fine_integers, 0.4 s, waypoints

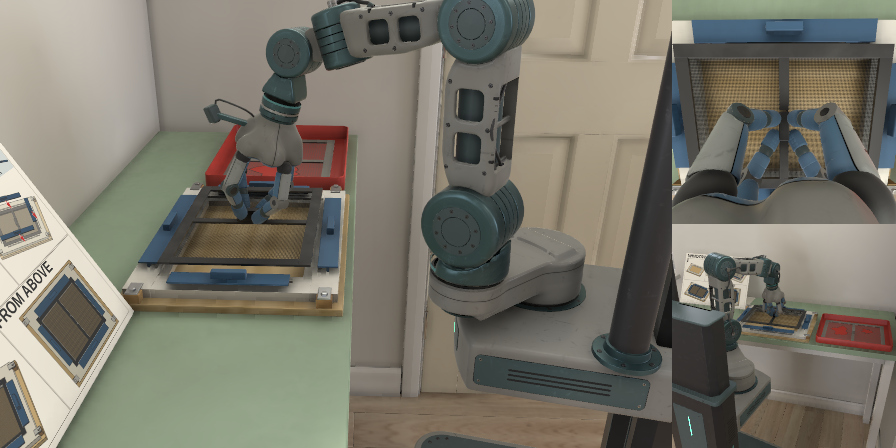R 515 72 50, 28 6 -96, -51 -84 -21, 19, tips 0 -19 156, 19 0 156, 0 19 156, -19 0 156. Base. Camera 130 1011 487, 23 -88 -42, -97 -25 1
51457,7212,5027,-28535,8362,-3875,1934,0,-1894,15634,1942,0,15644,0,1940,15611,-1888,0,15607,0,0,0

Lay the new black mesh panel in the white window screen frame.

51530,7139,3623,-28545,8359,-3999,463,0,-786,15094,44,200,14644,0,133,14673,-89,200,14608,4,0,1
